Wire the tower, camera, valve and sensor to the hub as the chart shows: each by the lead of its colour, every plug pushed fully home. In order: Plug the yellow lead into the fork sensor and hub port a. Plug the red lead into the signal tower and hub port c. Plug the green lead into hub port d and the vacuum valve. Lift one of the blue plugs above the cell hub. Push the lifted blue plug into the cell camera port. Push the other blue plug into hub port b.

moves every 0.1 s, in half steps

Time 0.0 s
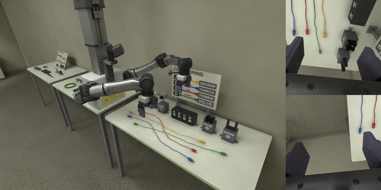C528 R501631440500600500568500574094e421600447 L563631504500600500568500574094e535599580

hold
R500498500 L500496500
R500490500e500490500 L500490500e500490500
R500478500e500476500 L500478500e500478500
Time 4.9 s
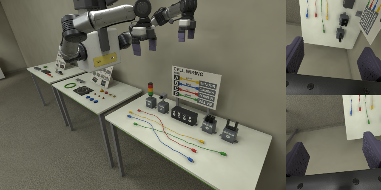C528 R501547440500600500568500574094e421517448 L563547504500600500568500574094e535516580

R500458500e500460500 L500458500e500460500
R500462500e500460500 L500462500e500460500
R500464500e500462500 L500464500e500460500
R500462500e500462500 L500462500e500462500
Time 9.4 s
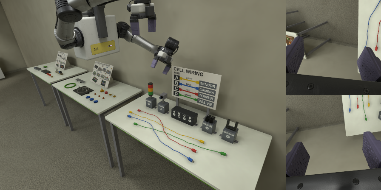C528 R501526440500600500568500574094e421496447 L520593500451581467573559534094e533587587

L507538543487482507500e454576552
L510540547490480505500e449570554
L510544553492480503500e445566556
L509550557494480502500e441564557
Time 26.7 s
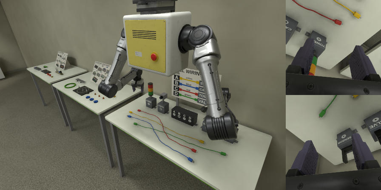C528 R604660449507600501464502593056e570606373 L480660563500600507404498527059e436616491

R482544522500532497500 L473542509504464502500
R481544523499532496500 L471542510504464502500
R481544523500530494500 L471542510504464502500
R481544523500530494500 L471544508504464502500
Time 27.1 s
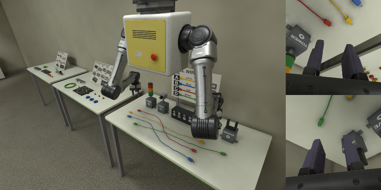C528 R600670454510600499488502599034e559614382 L473670565497600509400497499034e442617486

R482544522500532494500 L473544509507464502500
R481544523500532494500 L473542509507464502500
R479544522499532496500 L471542508504464502500
R481544523499532496500 L471542510504464502500
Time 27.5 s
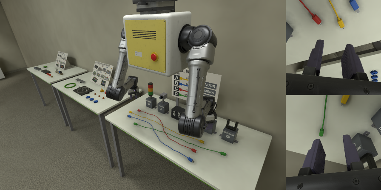C528 R596680459513599495513503599034e548619392 L467679567493599512404497471034e449619484

R484544524500532494500 L471542510504464502500
R482544522500530494500 L473542509506464500500
R481544521500530494500e469512543 L471542508507464502500
R482544522500532494500 L473544509504466502500
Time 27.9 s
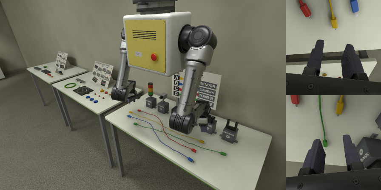C528 R592690464515598492536502593034e540622402 L461689569489599513416498446034e456622484

R487550521500532494500 L477548508504466502500
R491558520500530497500 L483552511504464502500
R500564511500528497500 L494566508504466502500
R505562509500526494500 L504568510504470502500
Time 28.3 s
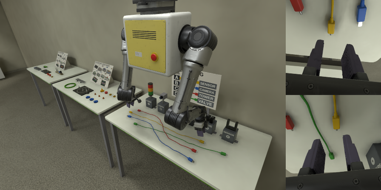C528 R591703468516598488557501582034e536624414 L458702571485598513433499426034e464626489

R504548507500520497500 L504554507504478502500
R503530506500512500500 L503534506501486501500
R503514500 L501516501
L501504501500498500500
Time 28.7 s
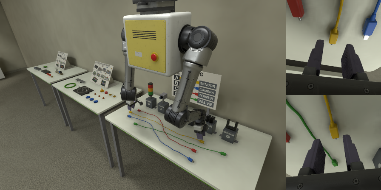C528 R592709469516598487563500578034e537626420 L459709572483598512440500420034e469628493

hold
hold
R500508503 L500508500
R500520503e511504503 L500520500
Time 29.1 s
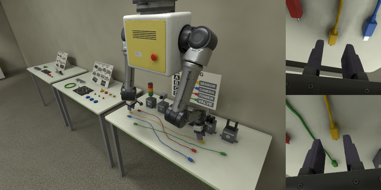C528 R591710469516598487563500578034e537626420 L458710572483598512440500420034e469628493

R500532506500500497500e515506508 L501532501503500500500
R501540504 L503540500503498500500
R499536501 L500536500
R500528503 L500528500
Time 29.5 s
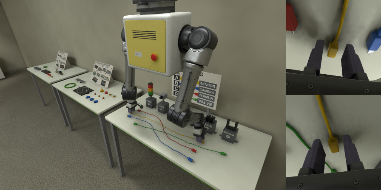C528 R592718470517598487563500578034e540627422 L459718572483598513441501419034e470629497

R500518500 L500518500
R501508499
R500502500 L500502500
hold
hold
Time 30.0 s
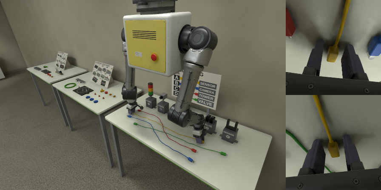C528 R591720470517598487563500578034e541628424 L459720572483598513441501419034e470629498

R500500500500500500466 L500500500500500500466
hold
hold
hold
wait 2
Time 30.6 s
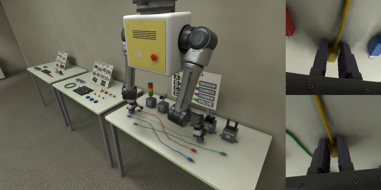C528 R591720470517598487563500578015e541628424 L459720572483598513441501419017e470629498

hold
hold
hold
hold
R500490500500494500500 L500486500500506500500
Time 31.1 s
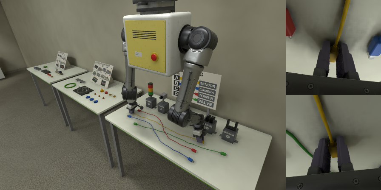C528 R591720470517598487562500578015e541628424 L459719572483598513440501420015e470629498

R500478500500488500500 L503468500500514500500
R501464499500480500500 L506452497500524500500
R503454500500472500500 L513444493500530500500
R506454497500468500500 L533454483500534500500
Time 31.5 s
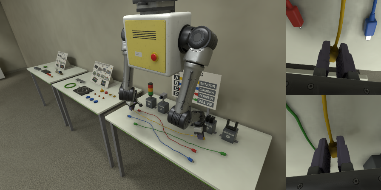C528 R592711470519598490548500588015e541626418 L461709571486598516426500433015e466627492

R511462495500466500500 L555472474500536500500
R522474491500466500500 L569488466499538499500
R526486487500466500500e544496456 L573496461499538499500e498488469
R529494484500466500500 L575496460500538500500e500488470
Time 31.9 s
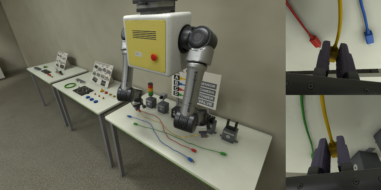C528 R596706467521598495523500597015e546625408 L476706563491598519410500456015e465624484

R532496484500466500500 L578496460500538500500e499490476
R533494486501466501500 L576496462500536500500e484490485
R532494484501466501500 L576496462500536500500e479492492
R530496483500466500500 L575498460500538500500e489494491
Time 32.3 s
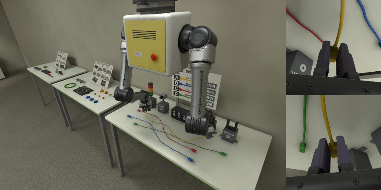C528 R603705464521598501497499600015e557624400 L493705554496598521401500484015e463622480

R532496484500466500500 L576498462499538499500
R532496484500466500500 L576496462499536499500
R532496484500466500500 L576494462500536500500
R532496484500466500500 L575496460500538500500
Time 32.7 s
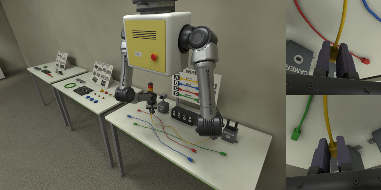C528 R610704460520598506471500596015e568621393 L510704546502598521401500512015e464621478

R530494485500466500500 L575496460499538499500
R530494485500466500500 L576496462499536499500e494508520
R532496484500468500500 L576496459500536500500e491512528
R530502485500468500500 L573498461500538500500
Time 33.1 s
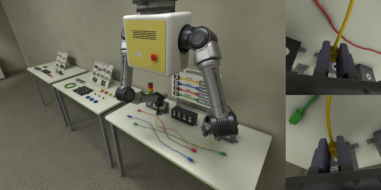C528 R617703457518598511448500585015e580617387 L526703536508598520408500540015e464623481

R532508487500466500500 L575500463500538500500
R534522493501466501500 L570514470500536500500
R537532498500470503500 L564528481499534499500
R534528504500478500500 L550532497499526499500
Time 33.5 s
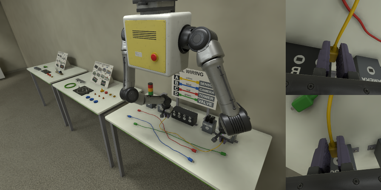C528 R625708455514598515429500570015e591614388 L541707531513598517422500563015e470626486

R527520511500486500500 L538530508500518500500
R518512511 L525518509500510500500
R511504509500498500500 L514506509
hold
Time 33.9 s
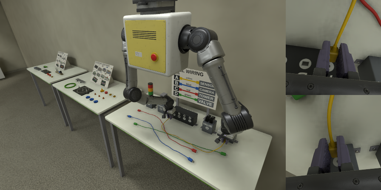C528 R628711457514598516426499567015e595615391 L546711533514598516426500568015e475628492

hold
hold
R507500507 L507500507
R511498515499502499500 L514498515
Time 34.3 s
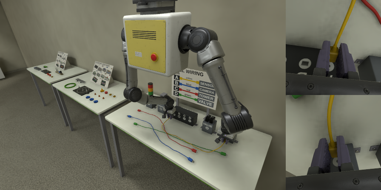C528 R629711458514598516426500567015e596615392 L547711534514598516426500567015e475628492

R515498519 L516498518
R514500515 L512500516
R510500510 L511500512
R507500510 L508500509
